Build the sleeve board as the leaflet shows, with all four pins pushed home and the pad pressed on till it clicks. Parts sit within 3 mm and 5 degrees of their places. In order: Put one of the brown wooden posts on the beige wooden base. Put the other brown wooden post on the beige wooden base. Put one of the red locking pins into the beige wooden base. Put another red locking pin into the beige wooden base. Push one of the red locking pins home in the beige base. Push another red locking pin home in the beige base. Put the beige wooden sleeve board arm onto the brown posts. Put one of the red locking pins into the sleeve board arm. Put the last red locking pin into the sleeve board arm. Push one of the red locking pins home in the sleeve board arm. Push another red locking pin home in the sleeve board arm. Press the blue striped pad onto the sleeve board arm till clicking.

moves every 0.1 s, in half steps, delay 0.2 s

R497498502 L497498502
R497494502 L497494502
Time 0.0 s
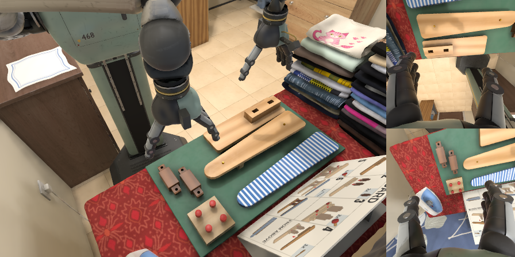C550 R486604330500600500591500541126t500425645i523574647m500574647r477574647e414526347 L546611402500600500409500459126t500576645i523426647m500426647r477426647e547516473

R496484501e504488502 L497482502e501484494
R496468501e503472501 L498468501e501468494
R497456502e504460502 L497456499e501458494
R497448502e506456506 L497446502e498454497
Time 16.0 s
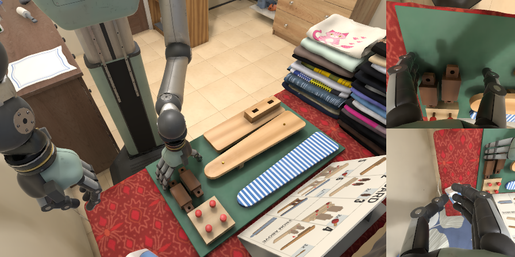C550 R436609300501600500584499555006t500487645i523511646m500511646r477511646e372508328 L478673352500600500583500555124t500572645i523426646m500431648r477426647e478620443

Lt500479504m500514502
Lt500479503m500514502
Lt500478502m500514501
Lt500478501m500514501
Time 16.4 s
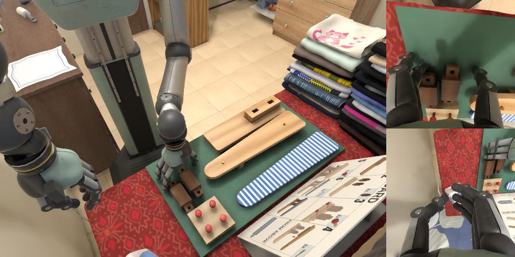C550 R436609300501600500584499555006t500487645i523511646m500511646r477511646e372508328 L478673353500600500583500555082t500548652i523426646m500449652r477426647e479620443

Lt500478499m500514500
Lt500479498m500514499
Lt500479497m500514499
Lt500479496m500514498
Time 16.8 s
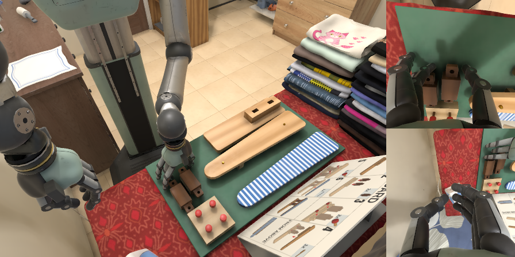C550 R436609300501600500584499555006t500487645i523511646m500511646r477511646e372508328 L478673353501600500583499555044t500528653i523426646m500466652r477426647e479620443

L501496502t500482495m500513497
L504490502t500490496m500513497
Lt500499497m500513497
Lt500505498
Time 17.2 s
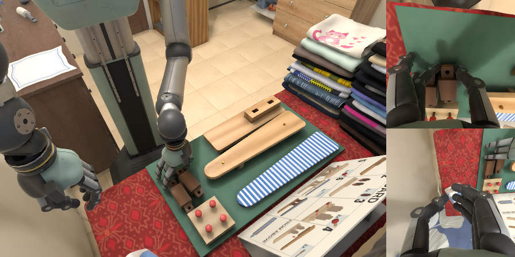C550 R436609300501600500584499555006t500487645i523511646m500511646r477511646e372508328 L479672353500600500583500555021t500513650i523426646m500475651r477426647e479620443

L499498503t500507498
Lt500507497
Lt500501497m500511497
Lt500491495m500513496
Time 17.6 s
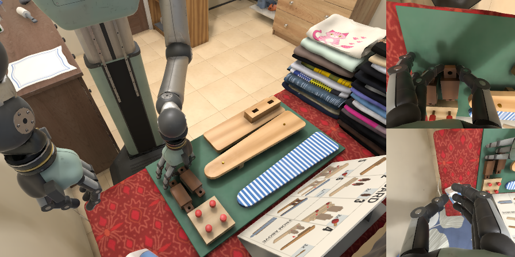C550 R436609300501600500584499555006t500487645i523511646m500511646r477511646e372508328 L479672353500600500583500555022t500522648i523426646m500482649r477426647e479620443

Lt500479492m500513495
hold
Lm500514495
Lt500486495m500519494
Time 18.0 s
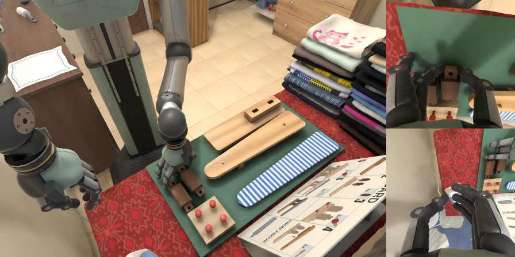C550 R436609300501600500584499555006t500487645i523511646m500511646r477511646e372508328 L479672353500600500583500555019t500518646i523426646m500481649r477426647e479620443

Lt500488496m500521493
hold
hold
hold
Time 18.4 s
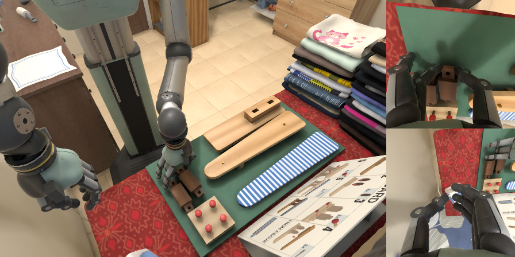C550 R436609300501600500584499555006t500487645i523511646m500511646r477511646e372508328 L479672353500600500583500556019t500516645i523426646m500479650r477426647e479620443

L498498504
L496498508
L494498513
L492498517
L490498521
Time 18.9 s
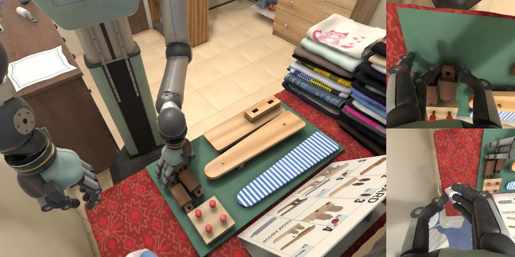C550 R436609300501600500584499555006t500487645i523511646m500511646r477511646e372508328 L478672353500600500583500555019t500516645i523426646m500479650r477426647e479620444

L488498522
L488498522
L488500522
L488498522
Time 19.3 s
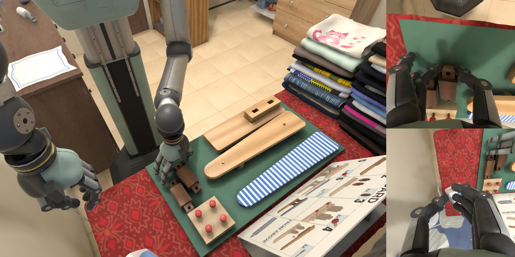C550 R436609300501600500584499555006t500487645i523511646m500511646r477511646e372508328 L475672358500600500583500555019t500516645i523426646m500479650r477426647e479621448

L488498522
L488498522
L488498522
L488500522
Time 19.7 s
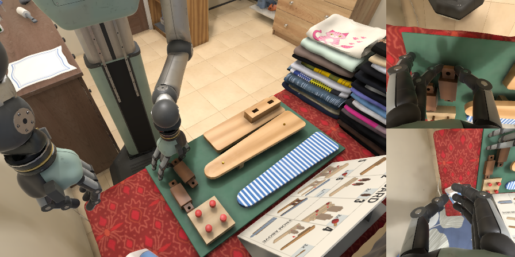C550 R436609300501600500584499555006t500487645i523511646m500511646r477511646e372508328 L473672362500600500583500555019t500516645i523426646m500479650r477426647e480621452

L488500522
L489498519
L491498518e507500507
L493500514
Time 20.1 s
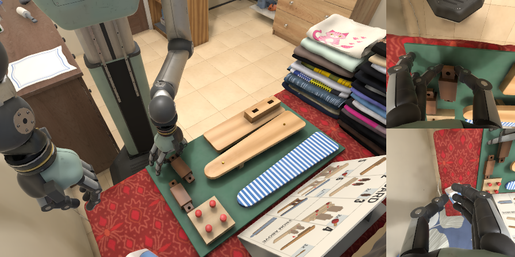C550 R436609300501600500584499555006t500487645i523511646m500511646r477511646e372508328 L470672367500600500583500555019t500516645i523426646m500479650r477426647e480622456

L495500511
hold
hold
hold
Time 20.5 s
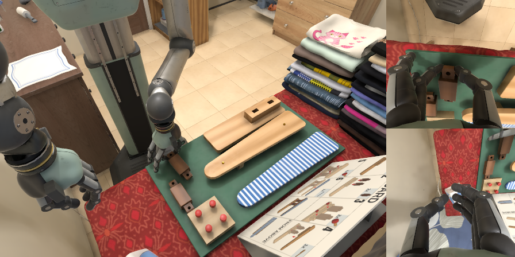C550 R436609300501600500584499555006t500487645i523511646m500511646r477511646e372508328 L469672369500600500583500555019t500516645i523426646m500479650r477426647e481622457

Lt500494498m500511497
Lt500499500m500501500
Lt500501500m500499500
hold
Lt500501499m500500499
Lt500501499m500499499
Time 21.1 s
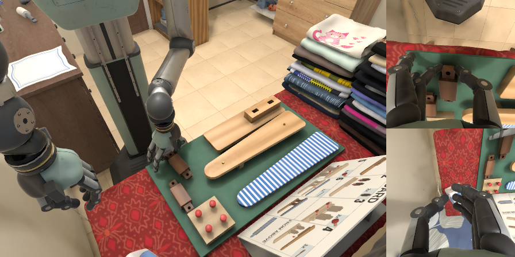C550 R436609300501600500584499555006t500487645i523511646m500511646r477511646e372508328 L469672369500600500583500555023t500518646i523426646m500477650r477426647e481622457

Lt500505500m500496499
Lt500510500m500495498
Lt500511500m500496498
Lt500511499m500495498
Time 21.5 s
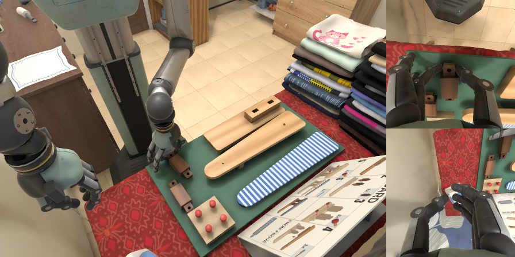C550 R436609300501600500584499555006t500487645i523511646m500511646r477511646e372508328 L469672369500600500583500555030t500522645i523426646m500474649r477426647e481622457

Lt500511499m500494498
Lt500512500m500491499
Lt500511500m500490500
Lm500492500
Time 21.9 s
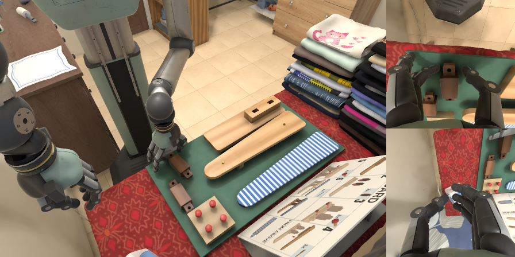C550 R436609300501600500584499555006t500487645i523511646m500511646r477511646e372508328 L469672368500600500583500555049t500535645i523426646m500468647r477426647e481622457

Lt500504500
Li500501500r500501500
Li500502500r500502500
Li500502500r500502500
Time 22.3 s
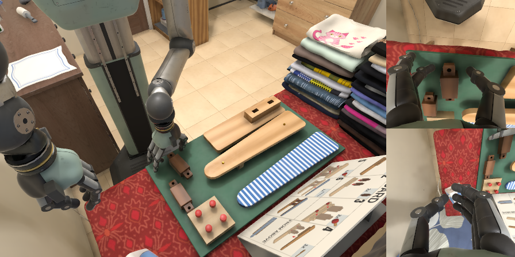C550 R436609300501600500584499555006t500487645i523511646m500511646r477511646e372508328 L469672369500600500583500555064t500541645i523427647m500460647r477427647e481622457

L501500502i500502500r500502500
L503500498i500502500r500502500
L506500491i500503500r500503500
L510500486i500503500r500503500
L511500483i500503500r500503500
L513500480i500502500r500502500
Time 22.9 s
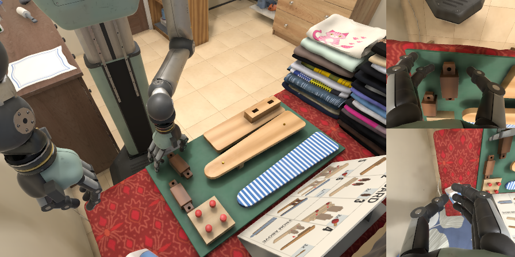C550 R436609300501600500584499555006t500487645i523511646m500511646r477511646e372508328 L470672367500600500583500555064t500542645i523431647m500460647r477431647e481622456

L514500478i500502500r500502500
L514500478i500502500r500502500
L514502481i500503500r500503500
L512502482i500503500r500503500
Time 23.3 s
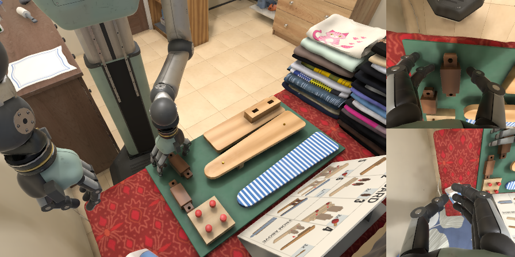C550 R436609300501600500584499555006t500487645i523511646m500511646r477511646e372508328 L473673362500600500583500556064t500542645i523434647m500460647r477434647e480621451

L510500486i500503500r500503500
L508498490i500503500r500503500
L506498494
Li500503500r500503500
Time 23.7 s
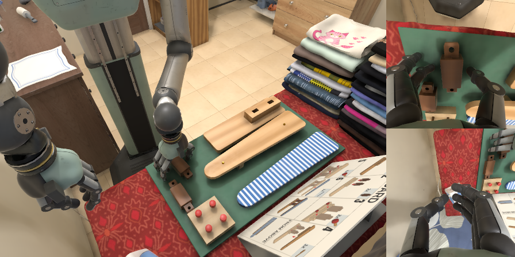C550 R436609300501600500584499555006t500487645i523511646m500511646r477511646e372508328 L476673358500600500583500555064t500542645i523438647m500460647r477438647e479621448

hold
Li500503500r500503500
Li500503500r500503500
L499500503500498500500t500507500i500501500m500503500r500501500
L501500502500494500500t500504500i500504500m500505500r500504500
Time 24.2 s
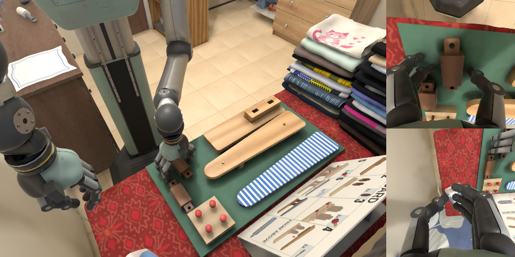C550 R436609300501600500584499555006t500487645i523511646m500511646r477511646e372508328 L476673358500600500583500555064t500542645i523442647m500460647r477442647e479621448

L500500500500490500500m500505500
L500500500500488500500i500504500m500505500r500504500
L498500501500490500500i500504500m500505500r500504500
L499500503i500504500m500505500r500504500
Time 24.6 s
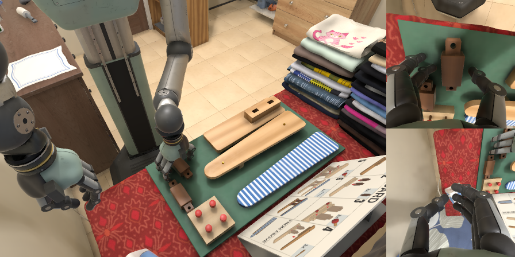C550 R436609300501600500584499555006t500487645i523511646m500511646r477511646e372508328 L476673358500600500579500561063t500546645i523445647m500465647r477445647e479621447

Lt500504500i500504500m500505500r500504500
Li500504500m500505500r500504500
L501498502i500504500m500505500r500504500
Li500504500m500505500r500504500
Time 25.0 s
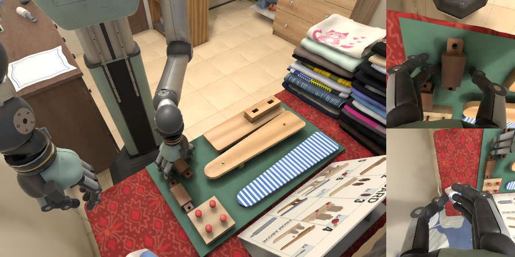C550 R436609300501600500584499555006t500487645i523511646m500511646r477511646e372508328 L476674358500600500578500562060t500548645i523450647m500470647r477450647e479621447

Li500505500m500505500r500504500
Lm500505500r500504500
Li500505500m500505500r500505500
Li500505500m500505500r500505500
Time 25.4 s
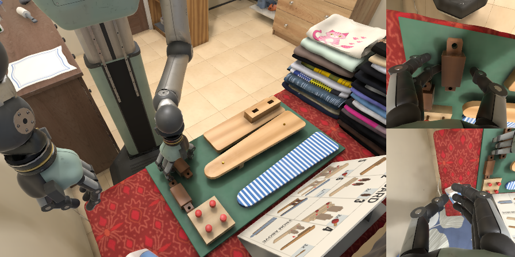C550 R436609300501600500584499555006t500487645i523511646m500511646r477511646e372508328 L476674358500600500578500562055t500549645i523455647m500476647r477454647e479621447

Li500505500m500505500r500505500
Li500505500m500506500r500505500
Li500505500m500506500r500505500
Li500505500m500506500r500505500
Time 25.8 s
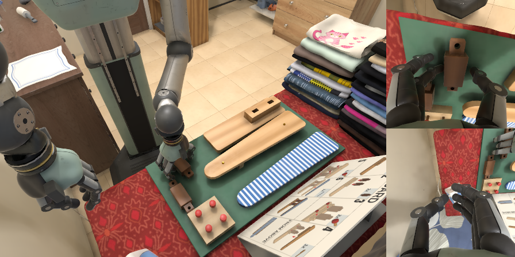C550 R436609300501600500584499555006t500487645i523511646m500511646r477511646e372508328 L476674358500600500578500562050t500549645i523460647m500481647r477460647e479621447

Li500505500m500506500r500505500
Li500505500m500506500r500505500
Li500505500m500506500r500505500
Li500505500m500507500r500505500
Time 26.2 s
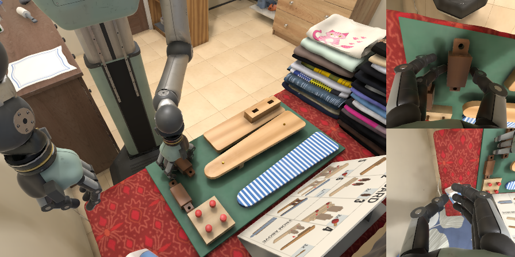C550 R436609300501600500584499555006t500487645i523511646m500511646r477511646e372508328 L476674358500600500578500562044t500549645i523466647m500488647r477466647e479621447

Li500505500m500507500r500505500
Li500506500m500505499r500506500
Li500506500m500502499r500506500
Li500506500r500506500
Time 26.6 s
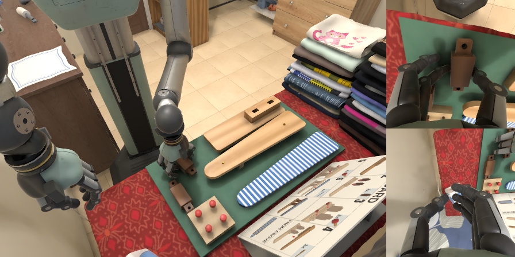C550 R436609300501600500584499555006t500487645i523511646m500511646r477511646e372508328 L476674358500600500578500562038t500550645i523472647m500494648r477472647e479621447

Li500506500r500506500
Li500506500r500506500
Li500506500r500506500
Li500506500r500506500
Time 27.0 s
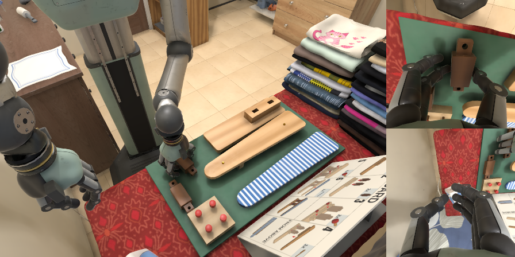C550 R436609300501600500584499555006t500487645i523511646m500511646r477511646e372508328 L476674358500600500578500562038t500550645i523479647m500494647r477479647e479621447

Li500506500r500506500
Li500506500r500506500
Li500506500r500506500
Li500506500r500506500
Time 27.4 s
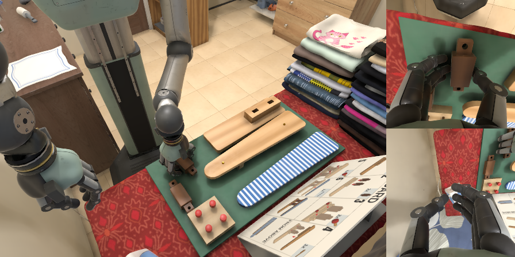C550 R436609300501600500584499555006t500487645i523511646m500511646r477511646e372508328 L476674358500600500578500562038t500550645i523487647m500494647r477486647e479621447

Li500506500r500506500
Li500506500r500506500
Lt500494500i500503499m500504499r500503499
Lt500484499i500505497m500508497r500505497
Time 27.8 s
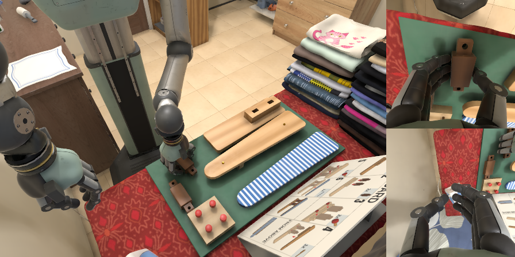C550 R436609300501600500584499555006t500487645i523511646m500511646r477511646e372508328 L476674358500600500578500562038t500550645i523493647m500494647r477492647e479621447

Lt500476497i500509495m500512495r500508495
Lt500475496i500510494m500513493r500509495
Lt500475496i500512494m500515493r500510495
Li500512495
hold
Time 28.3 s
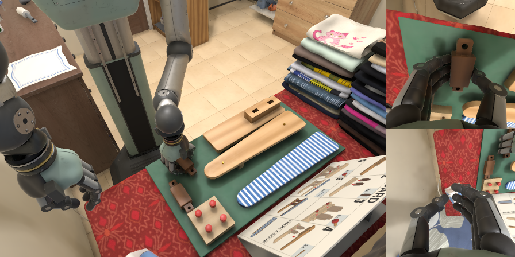C550 R436609300501600500584499555006t500487645i523511646m500511646r477511646e372508328 L476674358500600500578500562034t500546645i523494646m500494647r477494646e479621447

hold
hold
L499492503
L499484503
L501476502
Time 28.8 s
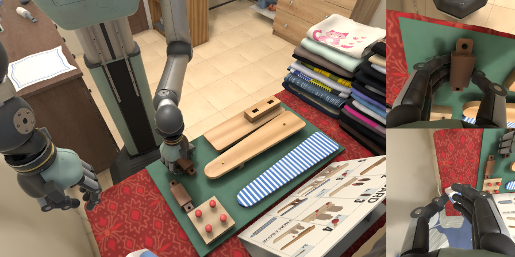C550 R436609300501600500584499555006t500487645i523511646m500511646r477511646e372508328 L476674358500600500578500562034t500546645i523494646m500494647r477494646e479621447

L501472502500498500500
L501468502496492498500
L502466503492486496500
L505466504488480493500
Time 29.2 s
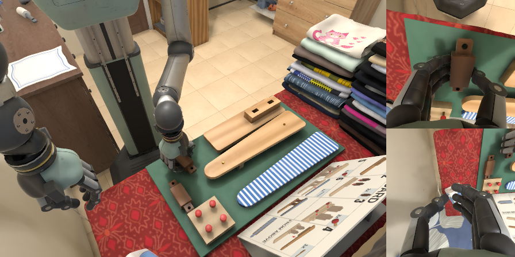C550 R436609300501600500584499555006t500487645i523511646m500511646r477511646e372508328 L476668358501600499577500564034t500546645i523494646m500494647r477494646e482621447

L505470504486474493500
L504474502483470492500
L502476503481470493500
L506478506479470494500m500516493r500510496
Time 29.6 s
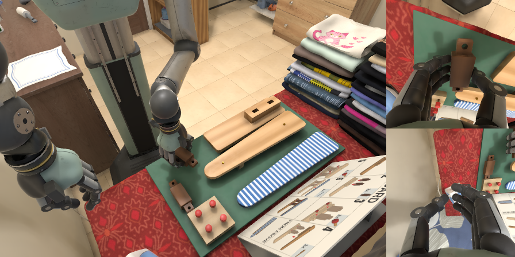C550 R436609300501600500584499555006t500487645i523511646m500511646r477511646e372508328 L477662358506599491566503575034t500546645i523494646m500494647r477494646e490620450

L512480507479470494500
L517480508481472496500
L520480508479472497500
L525482510479472497500
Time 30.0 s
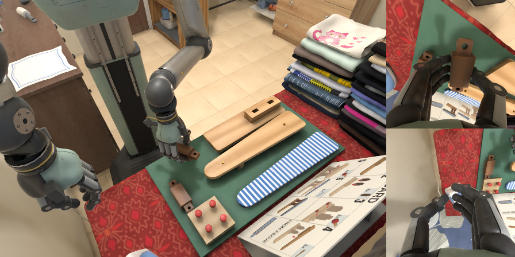C550 R436609300501600500584499555006t500487645i523511646m500511646r477511646e372508328 L479658358514597479548512587034t500546645i523494646m500494647r477494646e502618453

L529482512480472499500
L534482511478472500500
L536484515477472501500
L538484513477474501500
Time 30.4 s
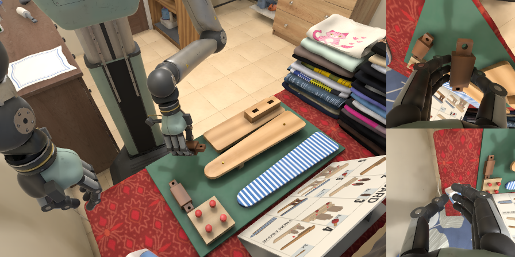C550 R436609300501600500584499555006t500487645i523511646m500511646r477511646e372508328 L485654360521592468529526592034t500546645i523494646m500494647r477494646e515612456

L539486512477474501500
L542484513474474500500
L543486515475474502500
L544486516474476505500i500511495m500517492
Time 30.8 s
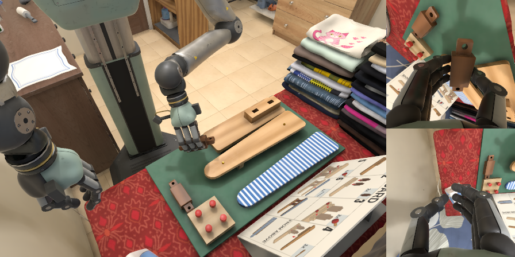C550 R436609300501600500584499555006t500487645i523511646m500511646r477511646e372508328 L494651362529585457510542590034t500546645i523494646m500494647r477494646e531603457

L543488517474476505500e556442482
L542488520473476506500
L544490519473476506500
L543492522473478506500e523466480
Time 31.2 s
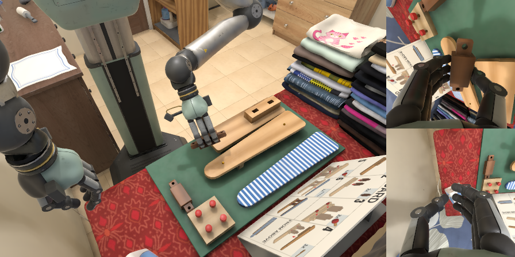C550 R436608300500600500584499555006t500487645i523511646m500511646r477511646e372508328 L504648365535577446492559580034t500546645i523494646m500495647r477495646e544589454

L543490522473478506500
L542492523474480508500
L539496522472480509500e499508549
L537496523469480508500e493512555
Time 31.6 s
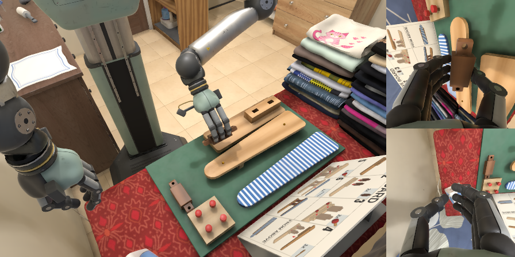C550 R436609300500600500584499555006t500487645i523511646m500511646r477511646e372508328 L514646369541567438477573564034t500546645i523494646m500495647r477495646e548584455

L533496521469482508500e491510552
L530498521471484510500e492506549
L529500522471484510500e491506544
L527498523469484511500e490506543
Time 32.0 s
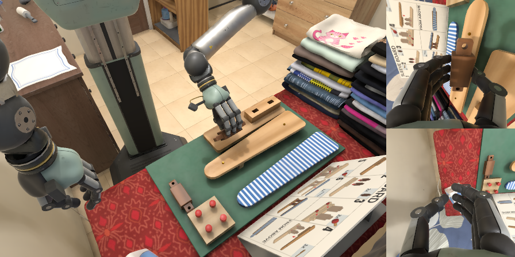C550 R436608300501600500584499555006t500487645i523511646m500511646r477511646e372508328 L522645373546555430463583542034t500546645i523494646m500495647r477495646e547586466

L524498522469486511500e488506539
L525500524469488511500e488504539
L525500524469488511500
L524502525467488512500e486506533
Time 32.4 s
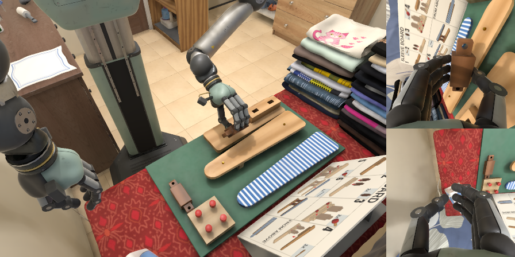C550 R436609300500600500584499555006t500487645i523511646m500511646r477511646e372508328 L529645378550543425453586518034t500546645i523494646m500495647r477495646e544586476

L522500526468490514500e482508538
L520500527468492514500
L522498526467492512500i500510496m500517491r500509497e481508529
L522498526468492514500e476512533
